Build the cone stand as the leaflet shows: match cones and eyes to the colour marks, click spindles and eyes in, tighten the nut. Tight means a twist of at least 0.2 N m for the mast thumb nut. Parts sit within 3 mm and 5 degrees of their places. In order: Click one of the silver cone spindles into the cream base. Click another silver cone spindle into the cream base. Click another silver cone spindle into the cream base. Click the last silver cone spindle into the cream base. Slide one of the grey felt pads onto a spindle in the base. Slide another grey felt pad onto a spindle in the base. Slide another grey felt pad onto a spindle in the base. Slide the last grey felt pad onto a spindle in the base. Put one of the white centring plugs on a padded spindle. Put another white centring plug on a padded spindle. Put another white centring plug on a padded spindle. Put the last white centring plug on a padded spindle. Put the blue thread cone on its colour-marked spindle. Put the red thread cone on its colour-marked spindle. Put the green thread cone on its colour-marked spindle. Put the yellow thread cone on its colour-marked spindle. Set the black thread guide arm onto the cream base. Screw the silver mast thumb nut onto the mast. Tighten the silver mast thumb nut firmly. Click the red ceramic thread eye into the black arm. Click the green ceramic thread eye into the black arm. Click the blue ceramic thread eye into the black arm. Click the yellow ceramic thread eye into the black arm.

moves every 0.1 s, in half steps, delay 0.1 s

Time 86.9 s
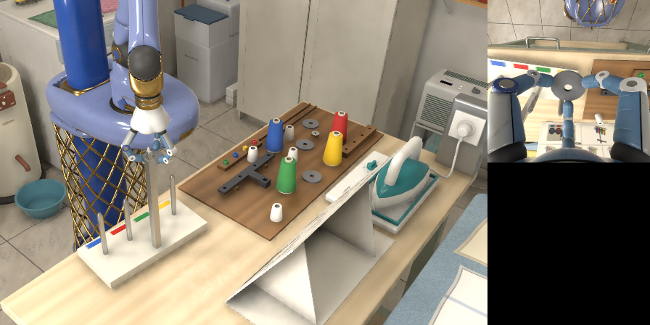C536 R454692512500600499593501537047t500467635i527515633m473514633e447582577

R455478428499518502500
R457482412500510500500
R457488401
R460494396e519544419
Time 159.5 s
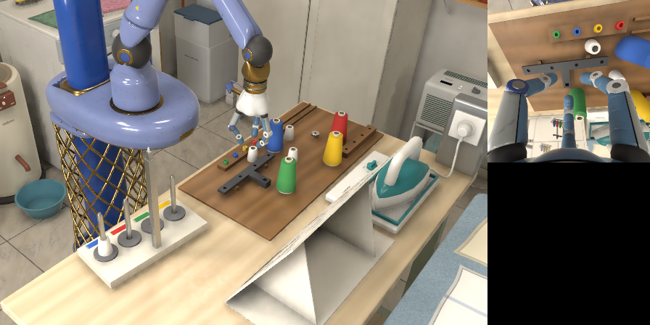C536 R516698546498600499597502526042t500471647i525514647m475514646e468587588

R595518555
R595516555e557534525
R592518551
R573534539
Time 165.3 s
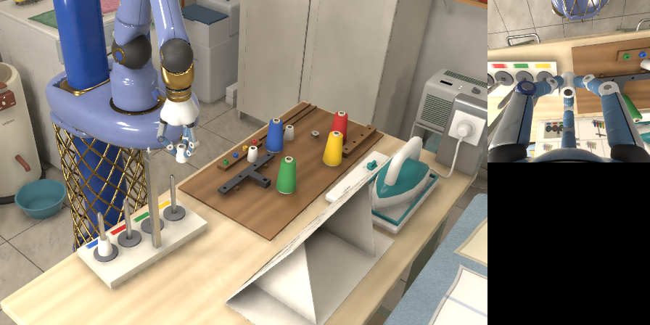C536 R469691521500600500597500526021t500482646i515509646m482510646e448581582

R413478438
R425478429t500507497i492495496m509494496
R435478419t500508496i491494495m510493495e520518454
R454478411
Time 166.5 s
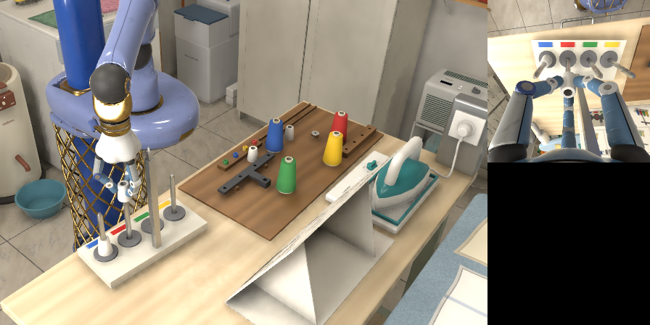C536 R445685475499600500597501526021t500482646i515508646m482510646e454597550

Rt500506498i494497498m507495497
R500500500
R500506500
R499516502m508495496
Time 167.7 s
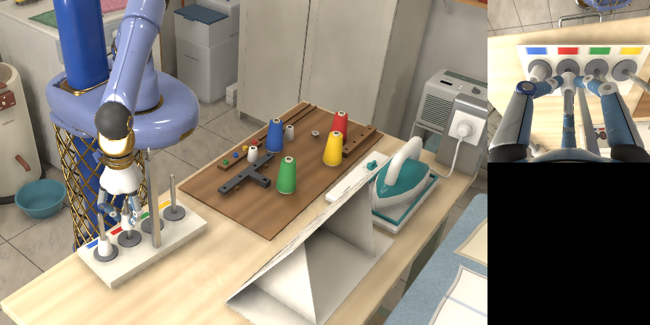C536 R444706476499600500597501526021t500482646i515509647m482511646e456603544

R498538499
R498526499
R500514500t499507497i493495497m509494496
Rt499506498i495496498m507495497
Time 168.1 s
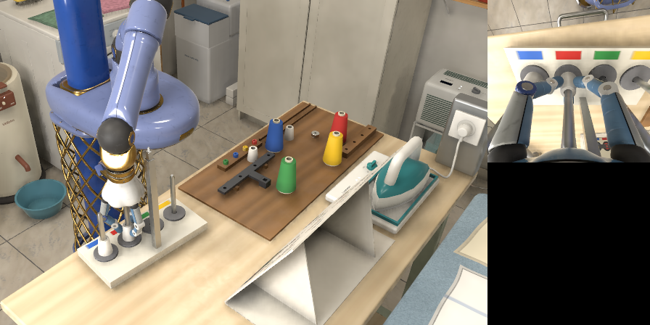C536 R444715476499600500597501526021t500482646i514509646m482510646e457606540

Ri495496497m508494496
Rt499507497i493495496m509493495
Rt500506497i494496497m508495496
Rt500502499i498499499m503498499
Rt500499500i501500500m499500500
Rt500498500i501501500m499501500
Rt500498500i502501500m498501500
Rt500497500i502501500m498501500
Rt500494500i507504500m495503500
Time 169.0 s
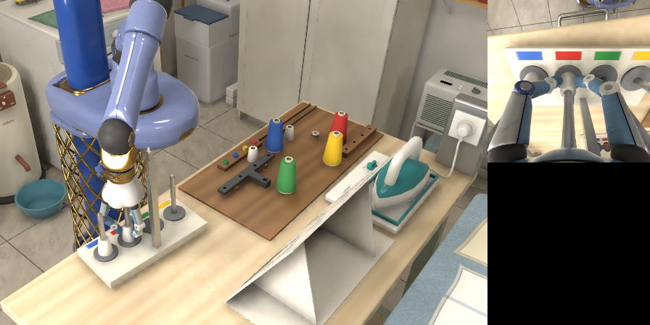C536 R444716476499600499597501526025t500480646i516510646m480512646e457607540

Rt500494500m495503500
Ri506503500m497502500
Rm500500501
hold
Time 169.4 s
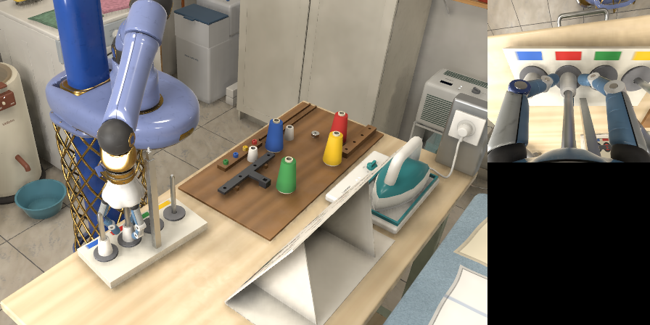C536 R444716476499600499597501526037t500474646i522513646m476514646e457607540

Rm501499500
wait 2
R500462500
R502422501
R499396502
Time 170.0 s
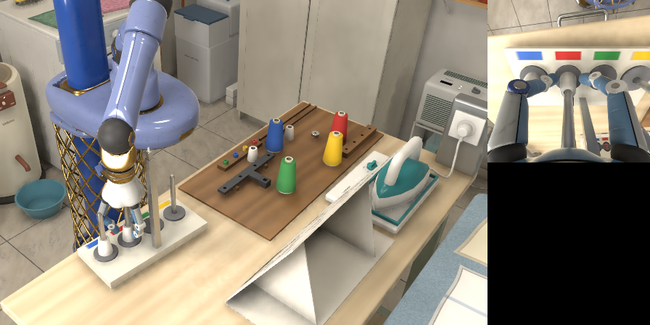C536 R444713475499600500597501526038t500473646i523514646m477513646e456605541

R497392507t500498500i502501500m498501500
R496398526
R495412552e489450567
R508448578
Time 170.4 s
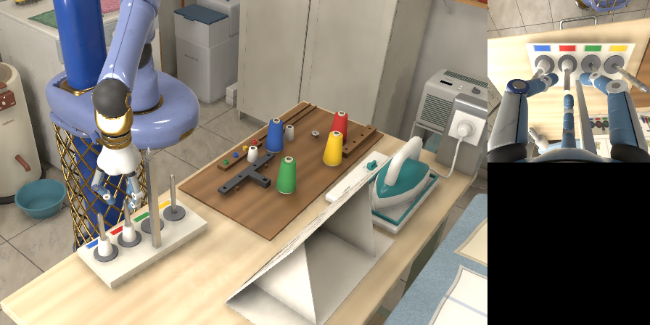C536 R444692478499600499597501526040t500472646i525514646m476514646e453596551

R524480596
R546500600
R561506595
R574506590
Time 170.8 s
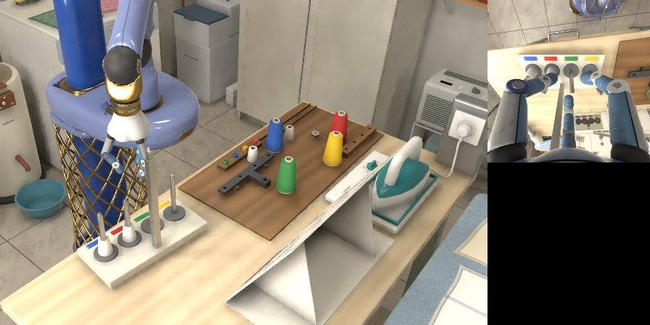C536 R449685496499600498597501526042t500472646i525515646m475514646e451586568

R580506586
R583504583
R584504581
R582502582
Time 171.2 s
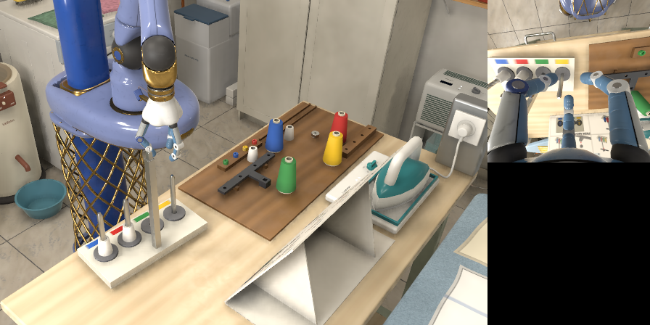C536 R465686514499600499597502526042t500472646i525515646m475514646e448581580

R581502584
R583504583
R585506579
R584508581
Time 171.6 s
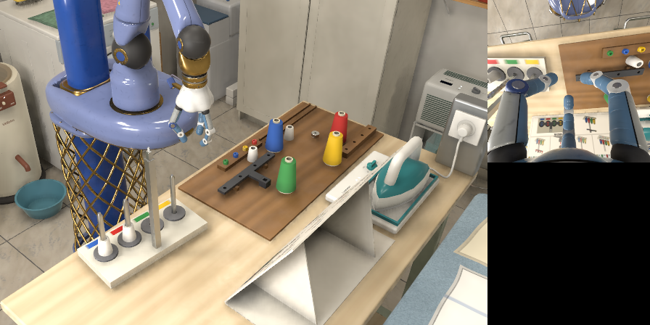C536 R482687531499600499597502526042t500472646i525515646m475514646e446580587

R585508583
R584506581
R583506578
R580508579e538508519
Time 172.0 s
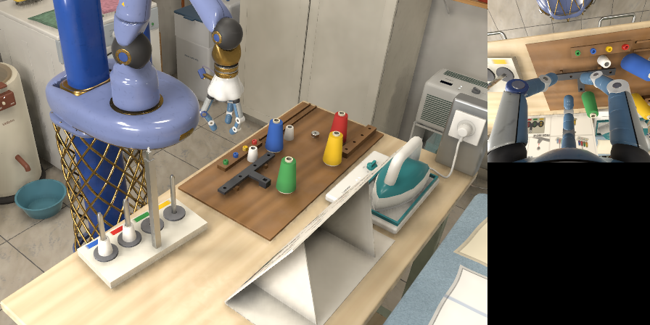C536 R500688548498600499597502526042t500472646i525515646m475514646e450580590

R580510581
R580510581
R580508579
R580506579
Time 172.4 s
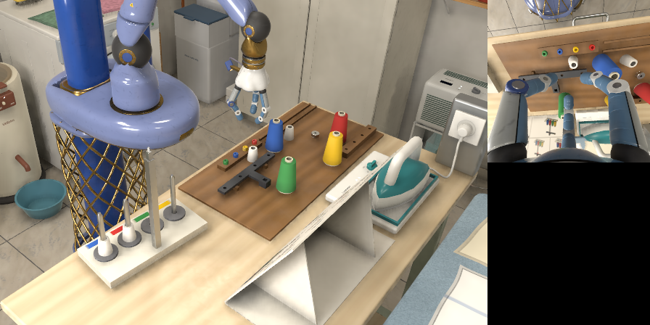C536 R517690565498600499597502526042t500472646i525515646m475514646e458582594

R582504580
R581504577
R580512575
R571540565
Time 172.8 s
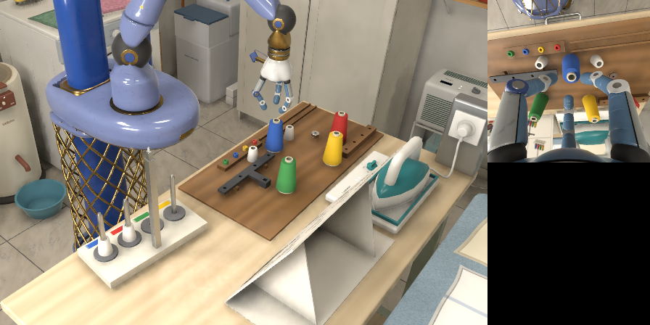C536 R534691582498600499597502526042t500472646i525515646m475514646e469586599

R558568553
R535582531
R515576512
R502548501
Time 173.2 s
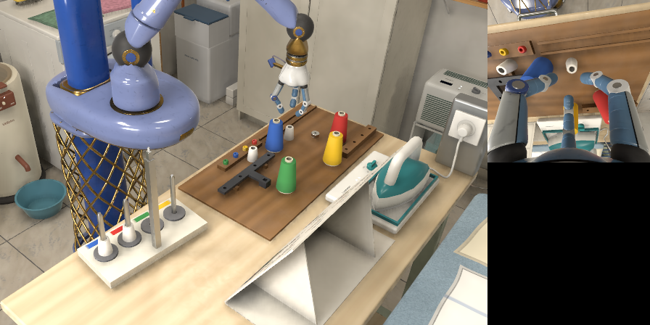C536 R547703593498600499597502526042t500472646i525515646m475514646e482594603

hold
R498502499
hold
R500502500
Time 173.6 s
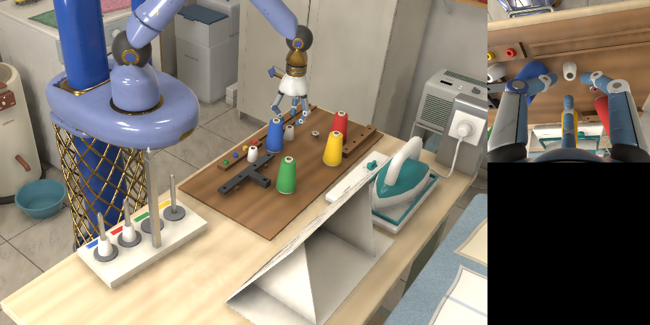C536 R547710593499600499597501526042t500472646i525515646m475514646e485596602

R501514503
R501528503e515514510
R501540503e520518510
R499544502
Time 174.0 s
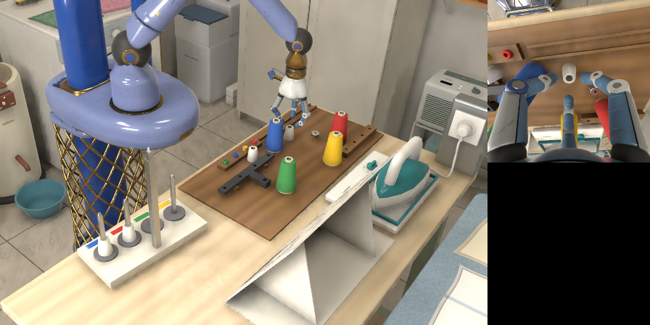C536 R547713594499600499597501526042t500472646i525515646m475514646e486598603

R497538501
R497526501
R500512500
R500504500
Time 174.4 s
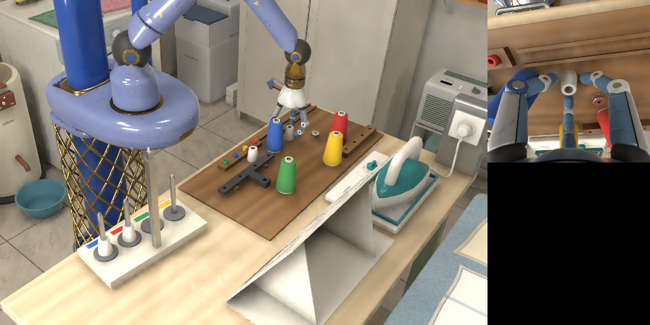C536 R547720594499600499597501526042t500472646i525515646m475514646e490601604

hold
Rt500502500i498499500m502499500
Rt500504500i496498500m504498500
hold
Rt500504500i496498500m504498500
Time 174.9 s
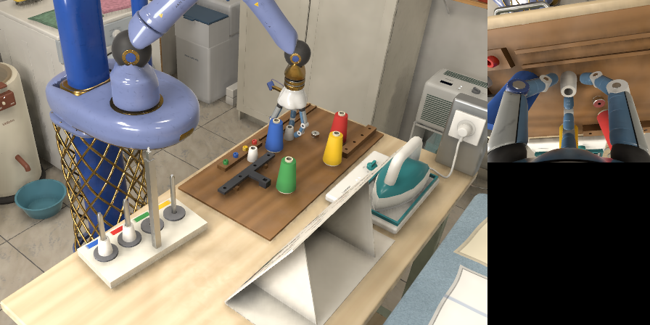C536 R547721594499600499597501526040t500472646i525514646m476514646e490601604

Rt500504500i496498500m504498500
Rt500504500i496498500m504498500
Rt500504500i496498500m504498500
Rt500504500i496497500m504497500
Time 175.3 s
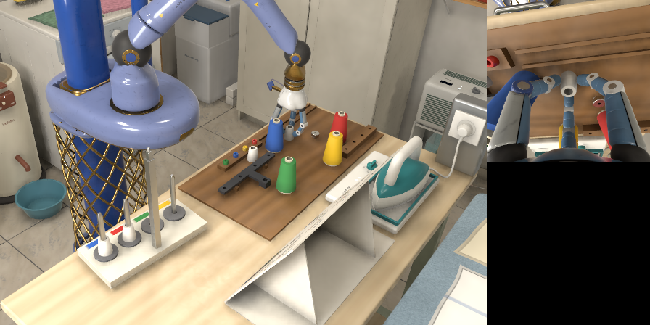C536 R547721594499600499597501526029t500478646i520512646m481511646e490601604

Rt500504500i496497500m504497500
Rt500499500i498499500m500499500
Rt500503499i496498498m504497498
Rt500506497i492495495m508495495
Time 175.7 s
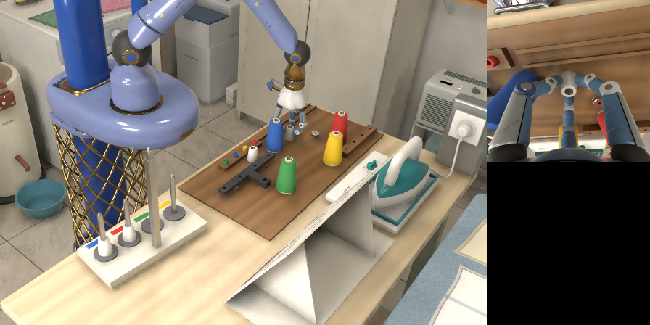C536 R547721594499600499597501526024t500480647i517510647m483510647e490601604

Rt500509496i489494494m512494494
R500498500i490494495
R500494500m510495495
R500486500
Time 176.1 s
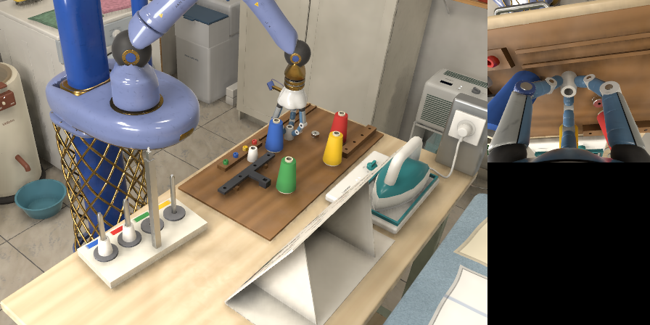C536 R547721594499600499597501526021t500481646i516509646m484509646e490601604

R500480500m510494495
R500474500
R498470499
R498478499
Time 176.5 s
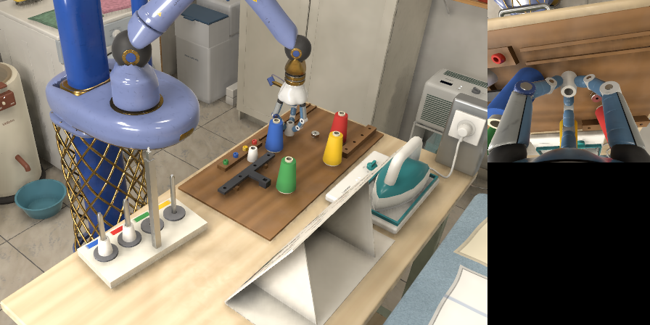C536 R547716594499600499597501526021t500481646i516509646m484509646e488600604

hold
hold
hold
R500464500
R498426499
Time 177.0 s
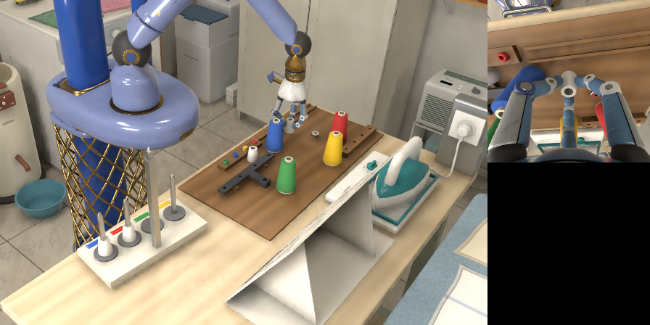C536 R547714594499600499597501526021t500481646i516509646m484509646e487598604

R492402493
R482398480
R464416456
R443442432
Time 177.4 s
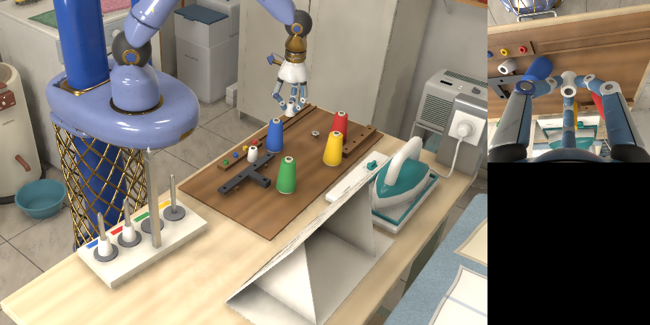C536 R545696592500600499597500526021t500481646i516509646m484509646e477591603

R432466417
R427482413
R428490411
R428492411
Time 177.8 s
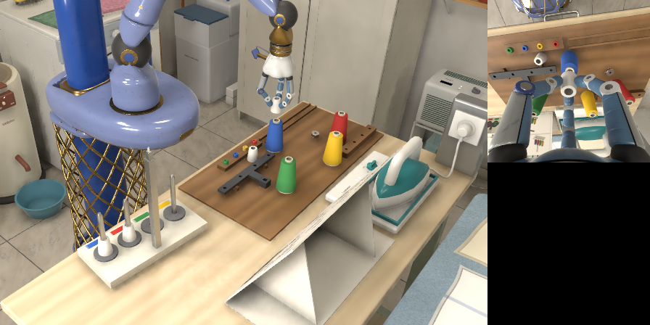C536 R532688577500600500597500526021t500481646i516509646m484509646e465584597

R428492411
R426494410
R428492411
R429492414
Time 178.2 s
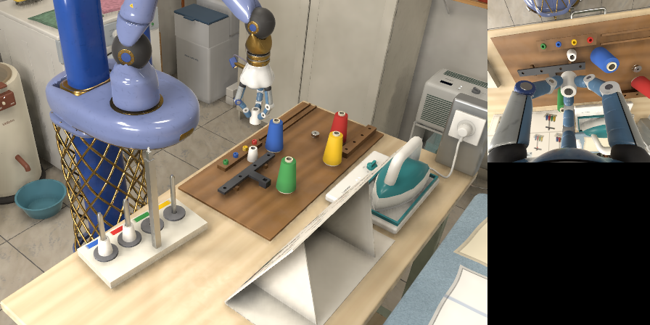C536 R516686558500600500597500526021t500481646i516509646m484509646e457582592

R425492412
R425492412
R427490413
R427490413e498502484
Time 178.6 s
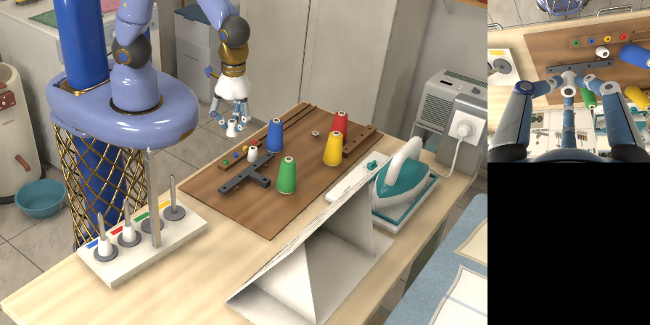C536 R501685540500600500597500526021t500481646i516509646m484509646e452581588

R425492412
R425492412i491493495
R424492410
R425492408
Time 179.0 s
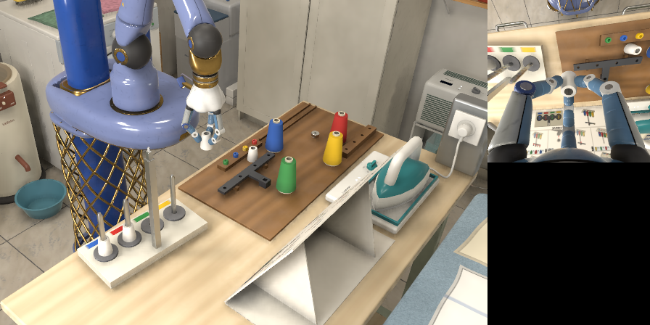C536 R487683524500600500597500526021t500481646i516509646m484509646e452582583

R424492410
R424492410
R426492410
R431494414497500501500
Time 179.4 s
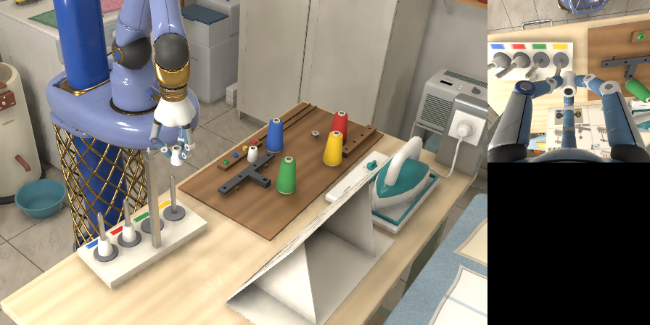C536 R469681502499600500597501526021t500481646i516509646m484509646e454585573

R444514430
R461532452
R480526475
R494510493i491495496m509493496
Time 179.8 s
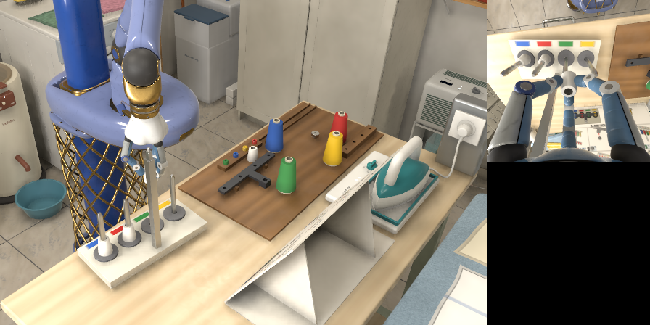C536 R457684487499600500597501526021t500481646i516509646m484509646e455590561

R500500500t500507497i492496497m507494497
Rt500506497i494497497m505495497
R500500500t500506498
R501508503e508502501
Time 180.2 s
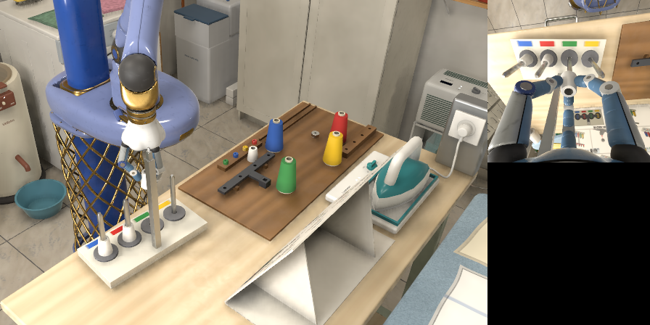C536 R456685486499600499597501526022t500481646i516509646m484509646e455591560

R502516505m507496497
R503526503
R501534503
R499552502t500507497i494495497m507495497
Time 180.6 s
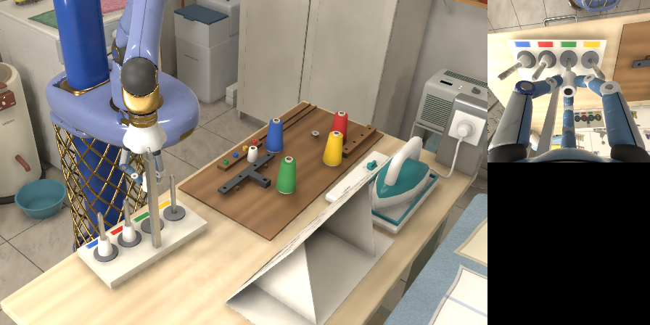C536 R456688487499600499597501526022t500481646i516509646m483509646e456591560

R502568501
R502578501i493495497m508494496
R500578500t500508496i492495496m509494495
R499570502t500509496i491494496m510494495
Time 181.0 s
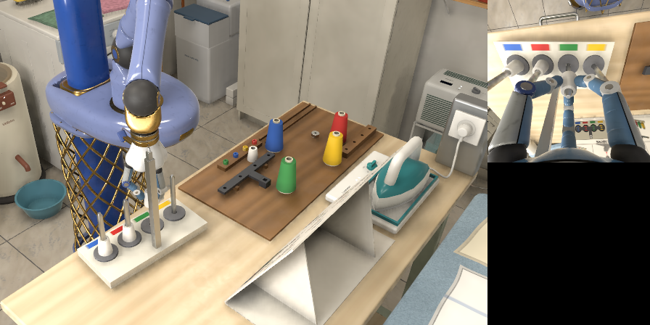C536 R457701487499600499597501526022t500481646i516509646m484509646e458595555

R499556502
R499540502
R499528502
hold
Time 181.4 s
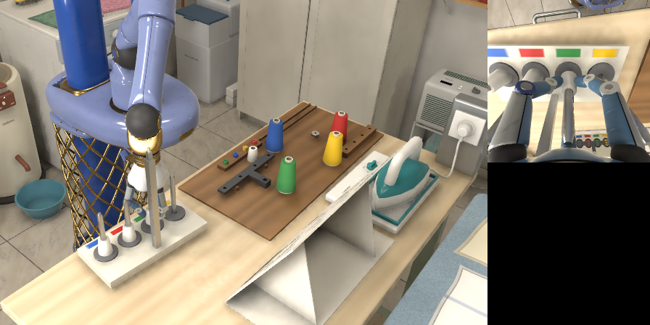C536 R456714487499600499597501526021t500481646i516509646m484509646e460600549

R502504501
hold
hold
Rt500506497i494496497m507495497
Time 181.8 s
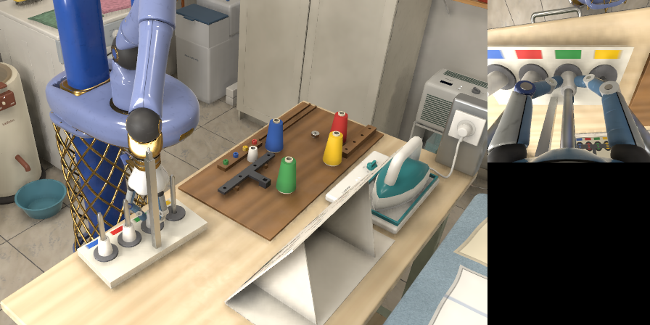C536 R457715487499600499597501526021t500481646i516509646m484509646e460601549

Rt500502499i498499499m502498499
Rt500499500i501500500m499500500
Rt500499500i501501500m499501500
Rt500499500i502501500m499501500
Rt500498500i502501500m498502500
Rt500495500i505503500m495503500
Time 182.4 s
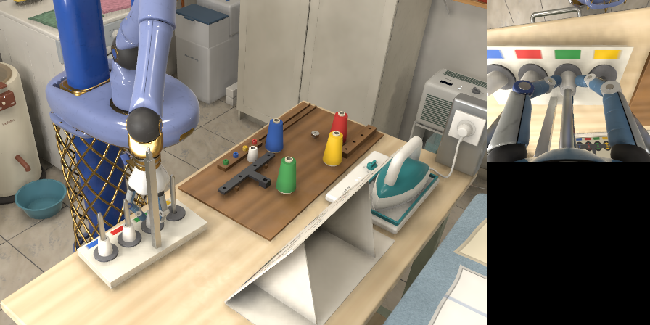C536 R457715487499600499597501526026t500479646i517510646m482510647e460601549

Rt500494500i505503500
Rt500496500m496503500
Ri503502500
hold
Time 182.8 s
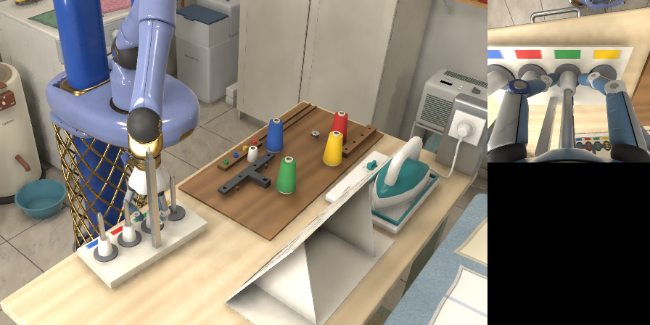C536 R457715487499600499597501526037t500473646i522513646m477513647e460601549

hold
hold
R501466498e502488516
R503430497e499476530
R504404500
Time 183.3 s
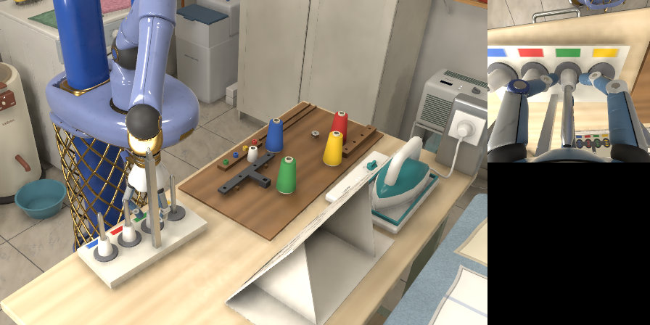C536 R457711487499600499597501526038t500473646i523514646m476514647e460600550

R506398502t500498500i502501500m498501500
R516404519
R531418542
R547452566
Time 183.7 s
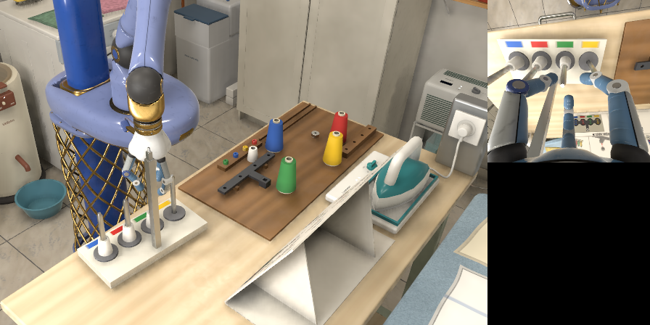C536 R459691489499600499597501526041t500472646i525514646m475514647e457592559

R561486580
R568508585
R569514587
R566516584
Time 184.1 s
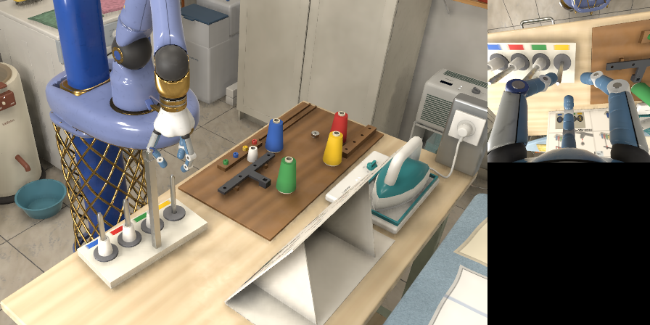C536 R470688504499600498597502526042t500471646i525515646m475515647e456585572

R568516583
R568518583e507492537
R566520584e508494533
R563520585e507496531
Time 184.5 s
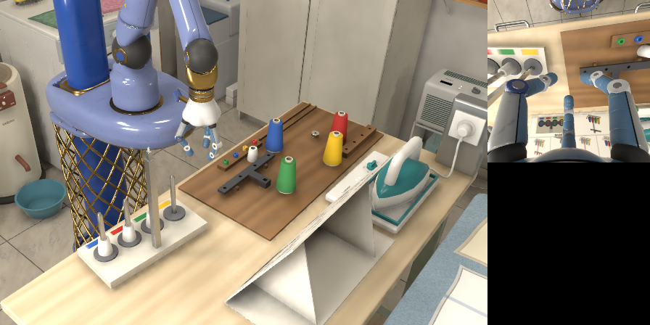C536 R486692523499600498597502526042t500471646i525515646m475515647e456583581

R564518583
R565516586
R567514587
R567516587
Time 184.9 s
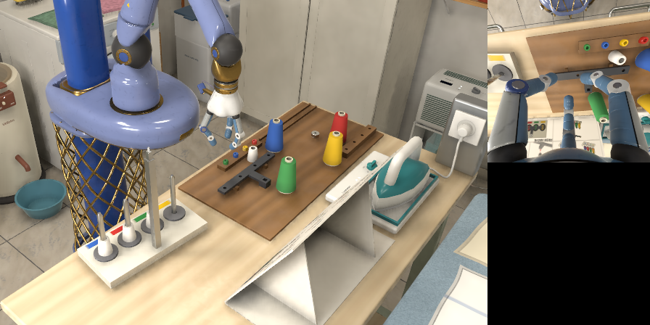C536 R500696541498600499597502526042t500471646i525515646m475515647e458582587

R566518582
R565528580
R559540573
R543554554
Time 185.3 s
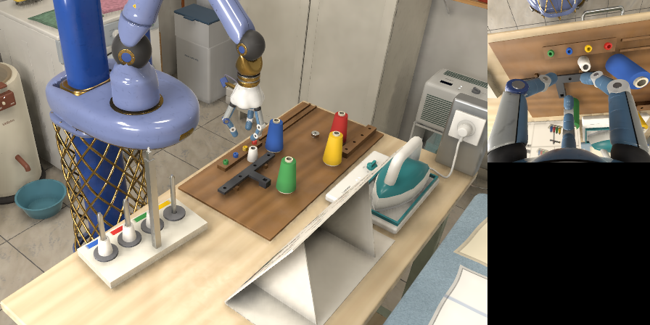C536 R514701559498600499597502526042t500471646i525515646m475515647e463584592

R522560530
R506540511
hold
R498500499
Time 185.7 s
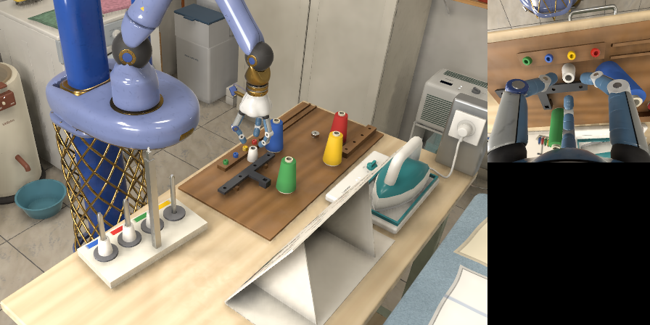C536 R518711564498600499597502526042t500471646i525515646m475515647e472588593

hold
R501502498
R501514498
R501530498
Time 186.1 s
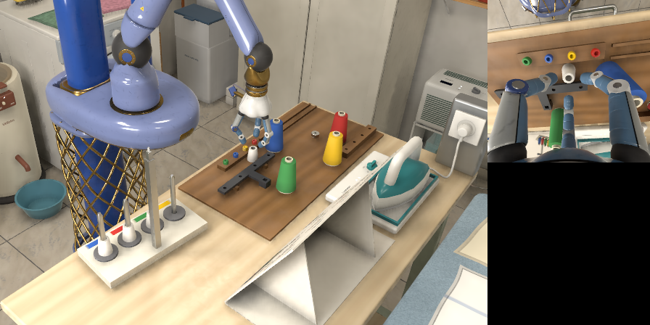C536 R518711564499600499597501526042t500471646i525515646m475515647e472588593

R501536498e526516500
R502532501
R502524501
R500516500
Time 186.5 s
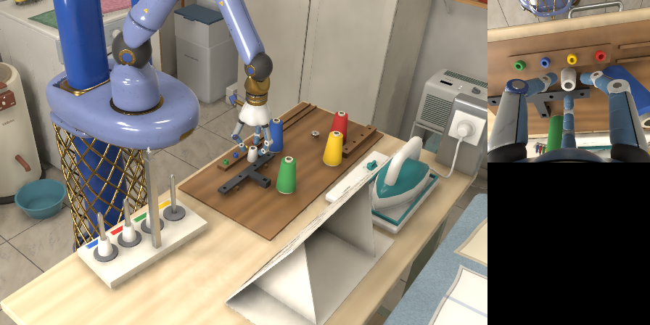C536 R519718564499600499597502526042t500471646i525515646m475515647e477591592

hold
R498502499
hold
Rt500505500i496498500m504498500
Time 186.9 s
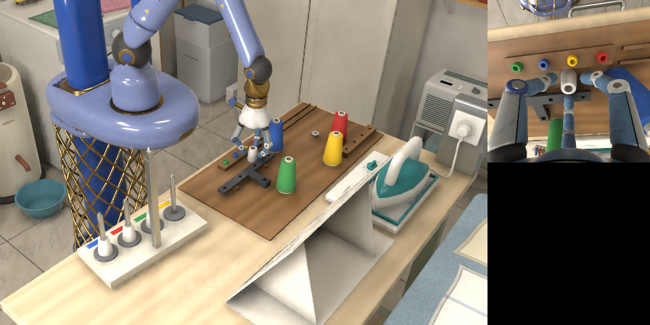C536 R518719564499600499597501526042t500471646i525515646m475515647e478592591

hold
Rm504498500
Rt500505500i496498500m504497500
Rt500504500i496498500m504497500
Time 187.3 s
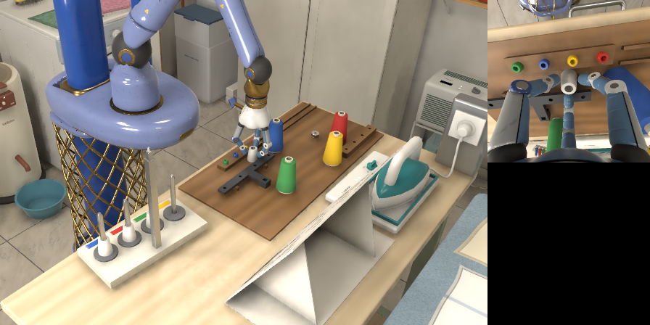C536 R518719564499600499597501526034t500476646i522513646m478513647e478592591

Rt500504500i496498500m504497500
Rt500505500i496498500m505498500
Ri496498500m505498500
Rt500505500i496497500m505498500
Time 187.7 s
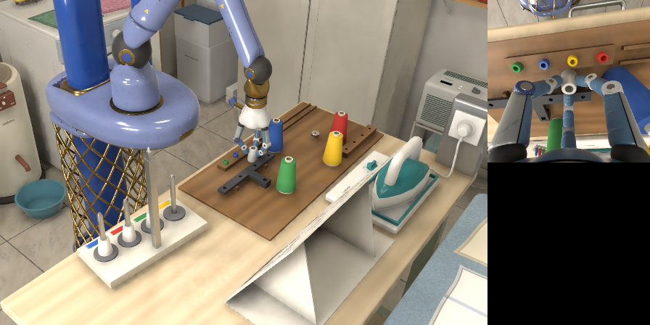C536 R518719564499600499597501526024t500481647i518511646m483510647e478592591

Rt500501499i499499499m502499499
Rt500504498i495496497m506496497
Rt500507496i490494495m510494494
R500498500t500509496i489494494m511493494
R500494500i489494495
